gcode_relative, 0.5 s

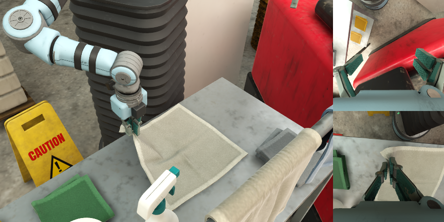R 235 -431 91, -10 6 -99, 36 93 2, 4. L 552 211 264, 0 0 -100, 0 100 0, 120. Camera 569 -896 714, -31 65 -70, 91 42 -1

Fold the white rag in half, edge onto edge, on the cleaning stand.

T1 G91 G1 X32.7 Y81.0 Z48.6 A1.8 B-4.1 C-1.0 S0.0
